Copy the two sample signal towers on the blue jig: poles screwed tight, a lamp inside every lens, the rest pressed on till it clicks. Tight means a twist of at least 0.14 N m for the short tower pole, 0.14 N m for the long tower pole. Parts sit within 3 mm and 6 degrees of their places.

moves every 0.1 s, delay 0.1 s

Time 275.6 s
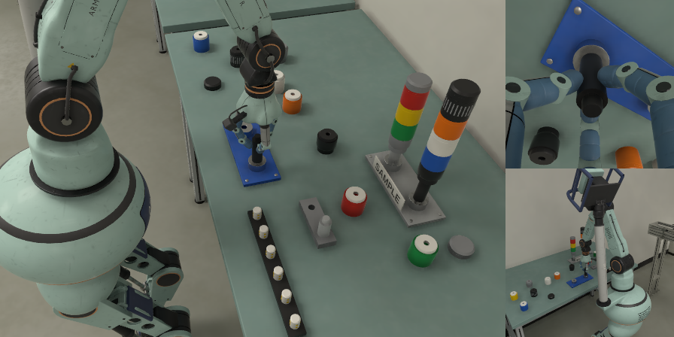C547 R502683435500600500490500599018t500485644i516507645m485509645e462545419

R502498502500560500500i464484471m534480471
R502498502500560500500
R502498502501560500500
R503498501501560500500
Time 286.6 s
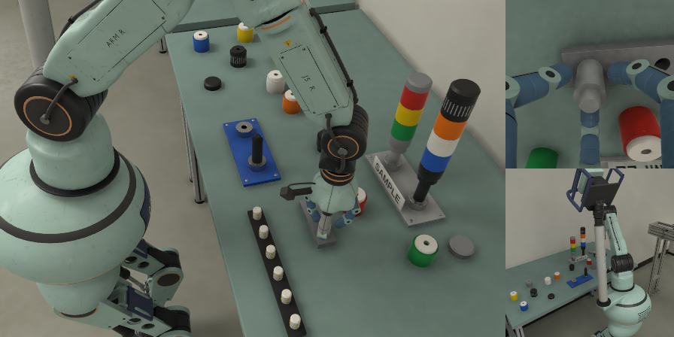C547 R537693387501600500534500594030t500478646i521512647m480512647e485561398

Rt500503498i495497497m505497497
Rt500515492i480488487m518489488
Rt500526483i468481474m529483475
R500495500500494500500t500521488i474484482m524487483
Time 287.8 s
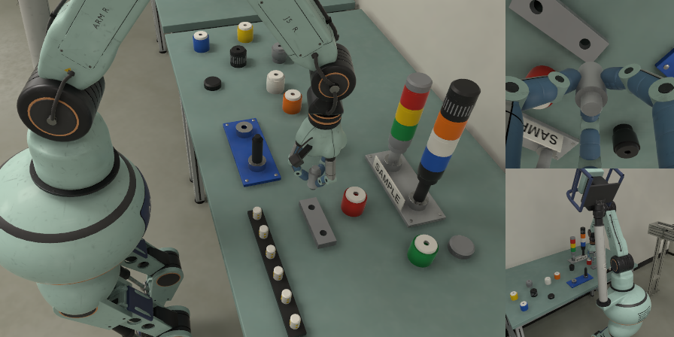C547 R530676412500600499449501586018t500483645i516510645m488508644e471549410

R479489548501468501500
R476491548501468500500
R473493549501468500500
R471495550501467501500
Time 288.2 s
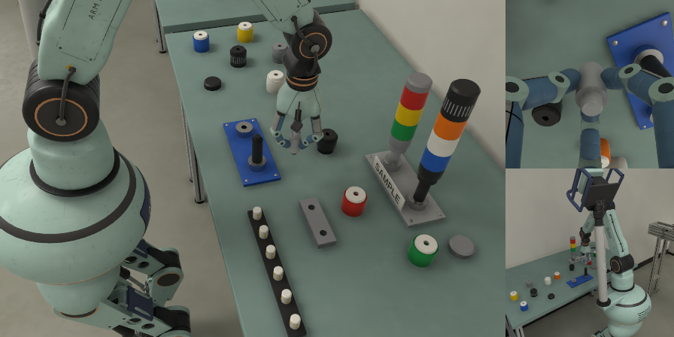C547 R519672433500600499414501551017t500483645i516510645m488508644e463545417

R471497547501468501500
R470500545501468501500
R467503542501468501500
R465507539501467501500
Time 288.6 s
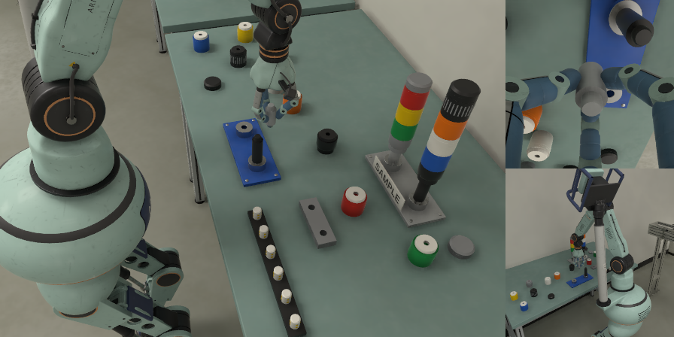C547 R508671451500600499401500511017t500483645i516510645m488508644e458544422

R467512534501467500500
R474516526501468500500
R485518516501468501500i466477470
R494515506501474501500
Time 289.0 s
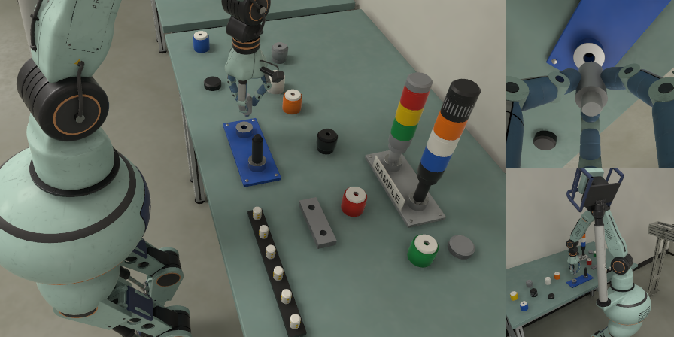C547 R495677464500600499408500462017t500483645i516510645m488508644e456544429

R498507502501487500500
R500501500500497500500
R500500500t500524486i470479476m526485481
Rt500519489i475481481m521488486
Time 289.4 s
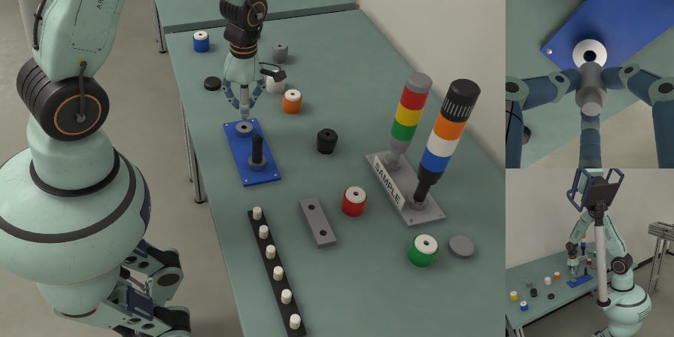C547 R494680465500600499416500446017t500483645i516510645m488508644e458546431

R500503500
R500508500
R499512500
R499514500
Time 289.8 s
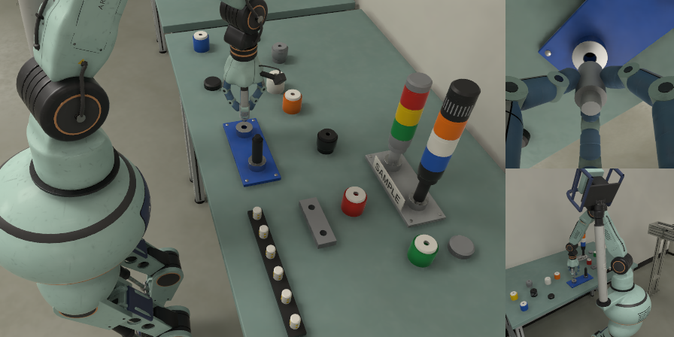C547 R494682465500600499416499446018t500482645i517509645m488508644e459547432

R500512500m520488487
R500509500
R500506500
R499505500
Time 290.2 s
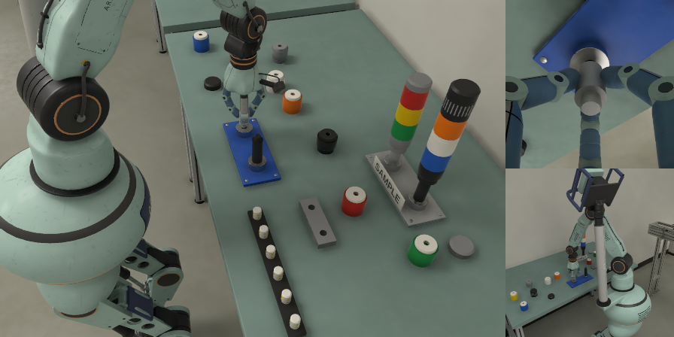C547 R494687465500600499416499446018t500482645i517509645m488508644e462549435

R499504500
hold
Rt500522487i473481479m521487485
Rt500521489i475482481m520488487
hold
R500500500500511500500
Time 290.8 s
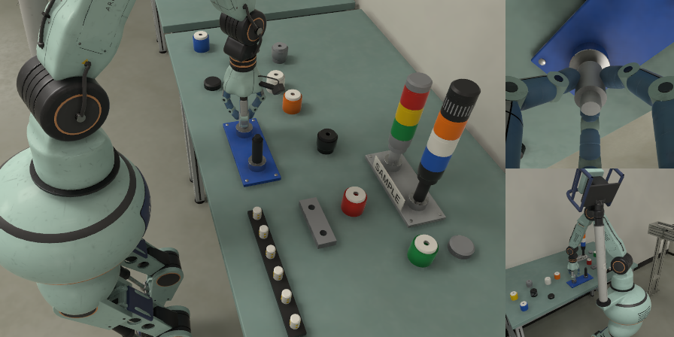C547 R494688465500600500416500446018t500482645i517509645m488508644e463550435

R501500500500535500500
R501500500500552500500t500523487i473481479m521487486
R501500500500558500500t501526484i470480475m524485482
R501500500500560500500t501528482i467478471m528483478
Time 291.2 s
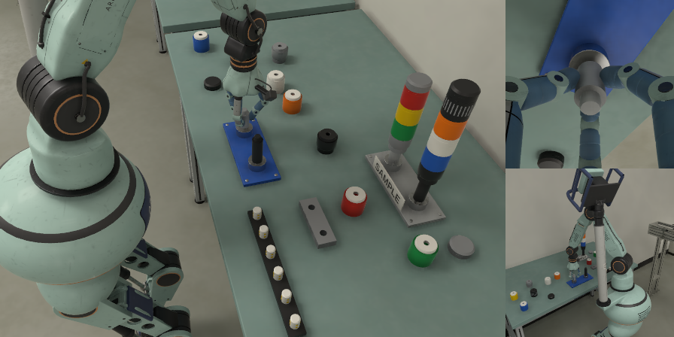C547 R494688465500600500401500488018t500482645i517509645m488507644e463550435

R501500499500559500500t501529481i466477469m529482477
R501500499500559500500
R501499499499560500500
R500500498499559500500
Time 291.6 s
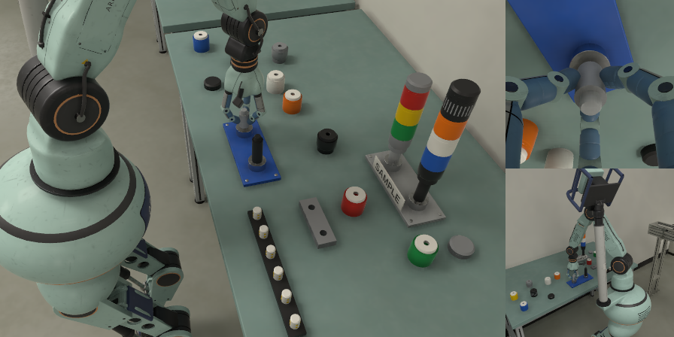C547 R495688465500600500437500578017t500483645i516509645m488507644e463550435

R500500498500559500500
R500500498500560500500
R499500498500560500500
R498500498500559500500
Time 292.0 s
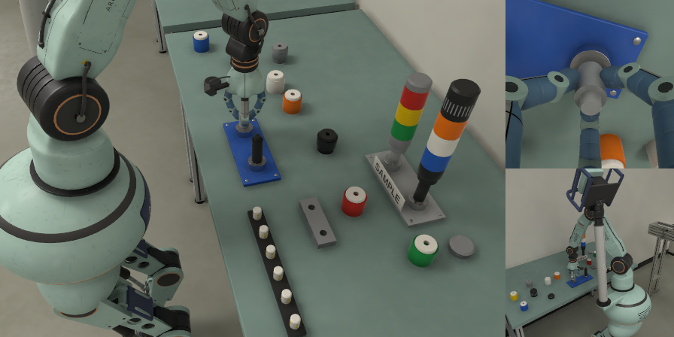C547 R495688465500600500522500598017t500483645i516509645m488507644e463550435

R498500498500559500500
R498500499500559500500
R497501499500559501500
R498501499500560501500
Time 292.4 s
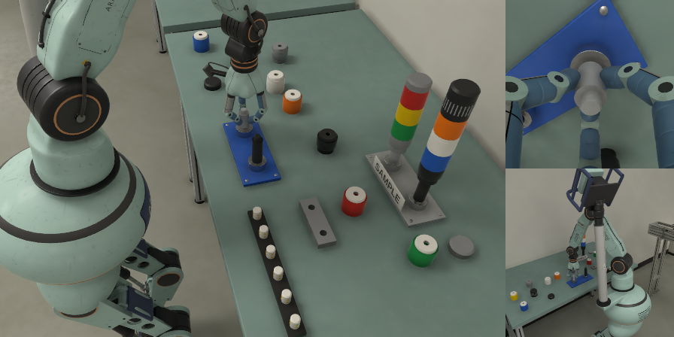C547 R495688464500600500590500544017t500483645i516509645m488507644e463550435

R498500499500559500500
R498499500500559500500t501529481i465477468m528482478
R498499500500559500500
R498499500500559500500
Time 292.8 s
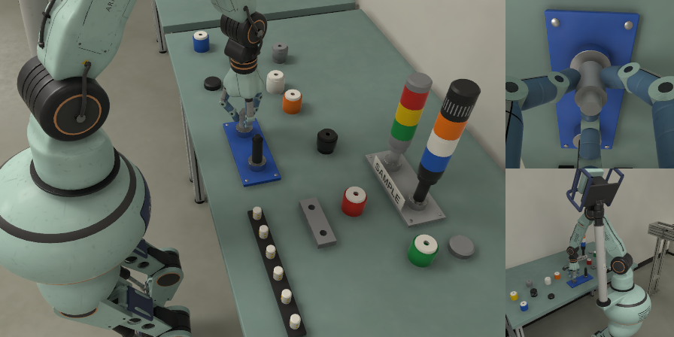C547 R494689464500600500595500467018t500483645i516509645m488508644e463550435

R498499501500559500500
R498499501500559500500
R499499501500560500500
R499499501500559500500
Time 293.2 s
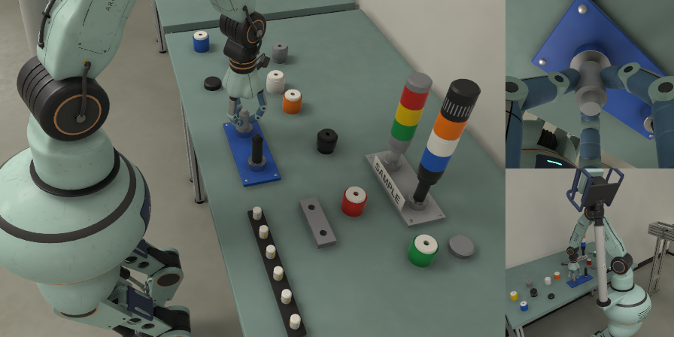C547 R494689464500600500533500406017t500483645i517509645m488508644e463550435

R500500501500559500500
R500500501500548500500
R500499501500525500500
hold
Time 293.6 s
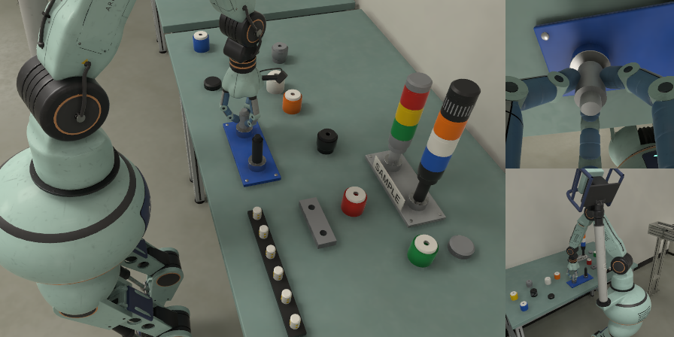C547 R494689465500600500450500413017t500483645i516509645m488507644e463550435

Rt501527483i468478472m524484483
Rt501529481i465477468m527482479
Rt500518491i478485485m516489490
Rt500502499i497498499m502499499
Rt500498500i501501500m499501500
R500500500t500496500i503502500m497502500
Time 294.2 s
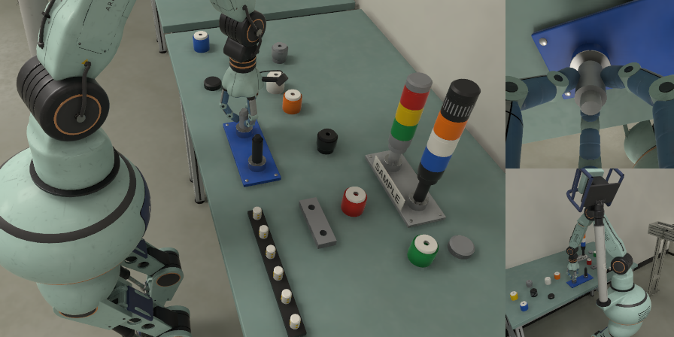C547 R494689465500600500448500414020t500481645i518509646m487508645e463550435

R500500499500488500500t500494500i504502500m493504500
R500500499500466500500t500493501i505503500m491505501
R500500500500448500500t500496501
R500500500500442500500t500498501i502502501m496502501
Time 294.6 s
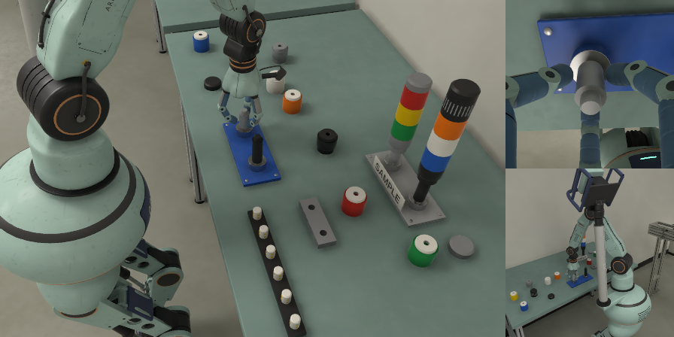C547 R494689465500600500480500402034t500474646i522512646m480512645e463550435

R501500500500442501500
R501500499500441501500
R501500500500441500500
R501500500500440500500
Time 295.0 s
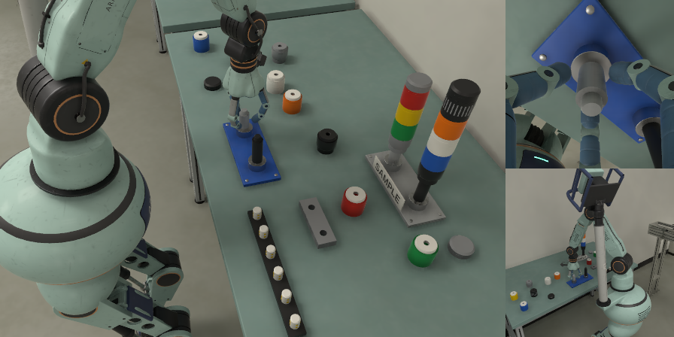C547 R494689464499600500563500422038t500473646i524514647m477514646e463550435

R501500500500441500500
R501500500501442500500
R500500500501441500500
R499500499500441500500
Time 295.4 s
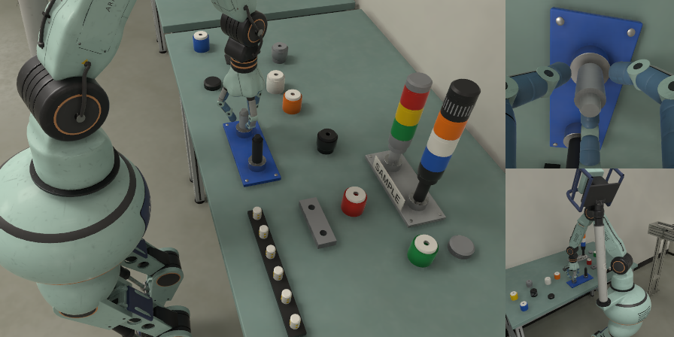C547 R494689465500600500600500500038t500473646i523514647m477514646e463550435

R499500499500441500500
R500500500500441500500
R501500500500441500500
R501500500500441500500
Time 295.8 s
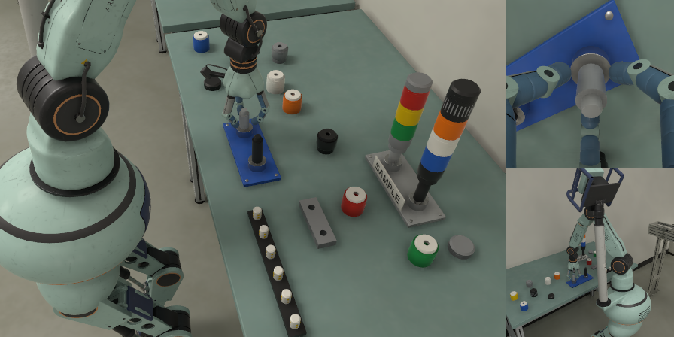C547 R494689464500600500553500585038t500473646i523514647m477514646e463550435

R500500500500441500500
R500500500499441500500
R500501500499441500500
R500501500500442500500
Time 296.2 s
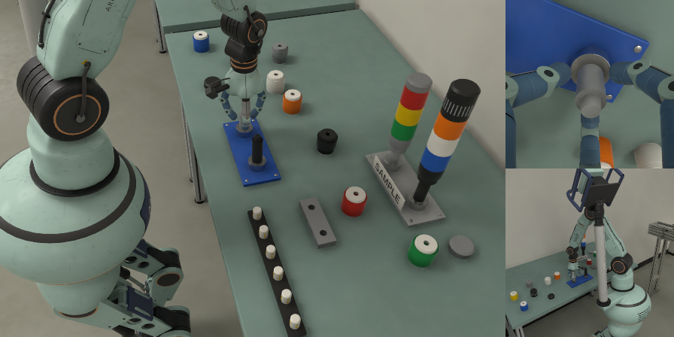C547 R494689464500600500478500598038t500473646i523514647m477514646e463550435

R500500500500441500500
R500499500500441500500
R500499500500441500500
R500500500500441500500
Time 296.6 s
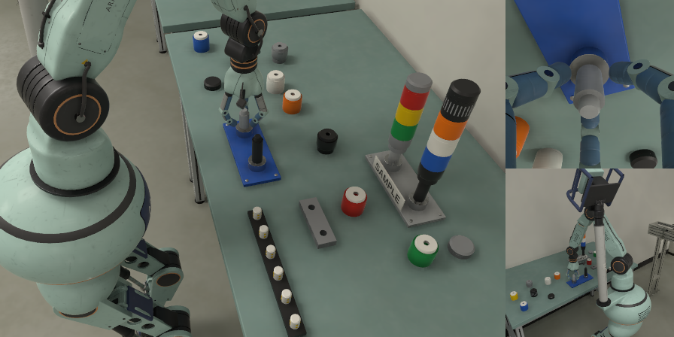C547 R494689464500600500410500544038t500473646i523514647m477514646e463550435

R500500500500441500500
R500500500500441500500
R500500500500452500500
R500500500500475500500
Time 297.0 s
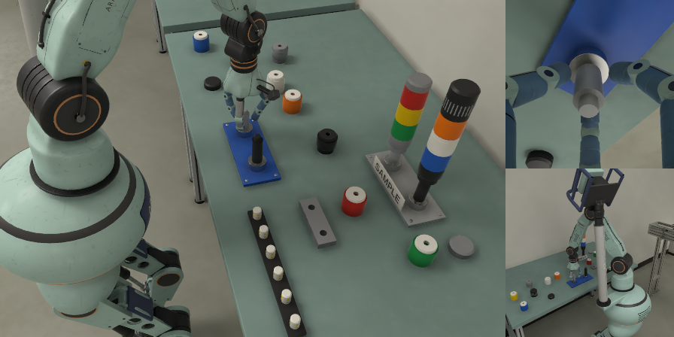C547 R494689464500600500408500460038t500473646i523514647m477514646e463550435

hold
hold
Rt500504500i496497500m503498501
Rt500512500i490494500m509494501
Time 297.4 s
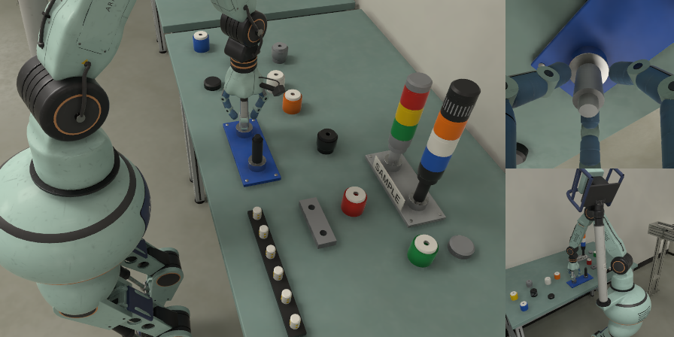C547 R494689464500600500414500448036t500474646i523513647m478513646e463550435

Rt500512500i489494500m510494500
Rt500505499i495497498m505497498
R500500500t500511494i486492491m514492491
Rt500522486i473484479m528483479
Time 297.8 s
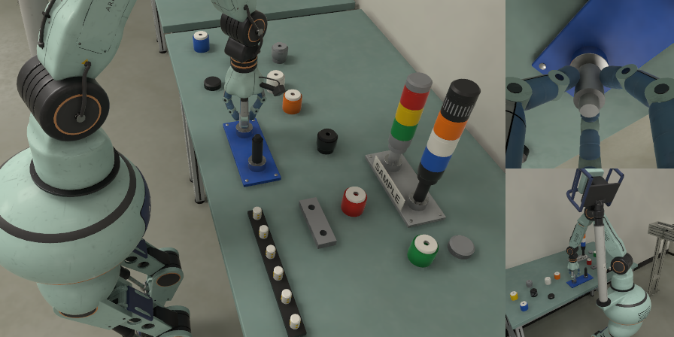C547 R494689464500600500414500449022t500481647i516509647m483510647e463550435

R500499500500503500500t500530479i465480469m536479468
R500499500500522500500i466480470m535479469
R500499500500545500500i467480471
R500499500500557500500t500528481m534478470
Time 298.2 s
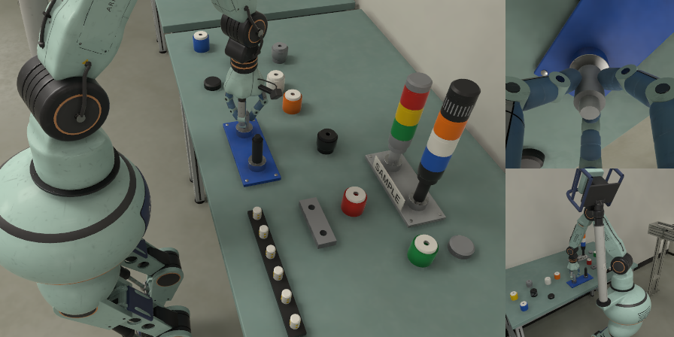C547 R495689464500600500405500470018t500483645i514508645m486510645e464550435

R500499500500559500500i466481471
R500498500500559500500
R500499500500560500500
R500499500500560500500
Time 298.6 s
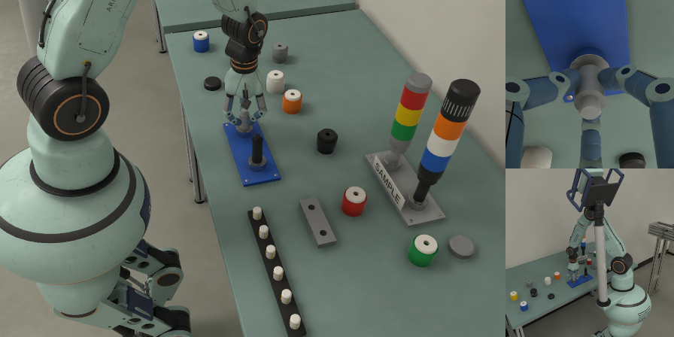C547 R494689464500600500423500564018t500484645i514508645m486510645e464551435

R500499500500560500500
R500499500500559500500
R500499500500560500500
R500499500499560500500t500528482m533477470
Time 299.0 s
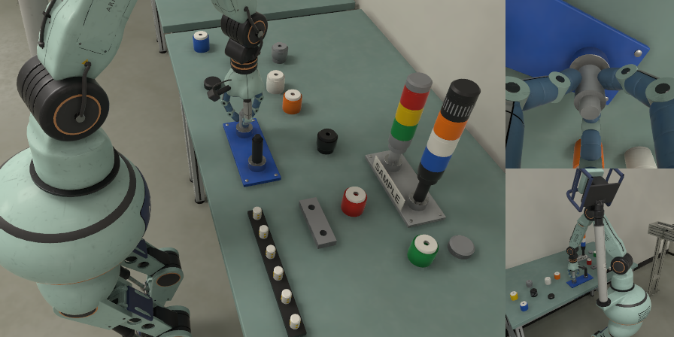C547 R494689464500600500491500600018t500484645i514508645m486510645e464550435

R500499500499559500500
R500498500500559500500
R500498499500560500500
R501498499500559500500
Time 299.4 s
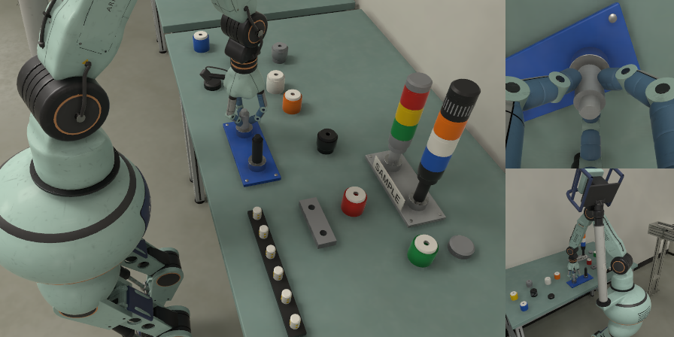C547 R494689465500600500572500569018t500483645i514508645m486510645e464551435

R501499499500559500500
R500499499500559500500
R500499499499560500500
R500499499499560500500m532476470
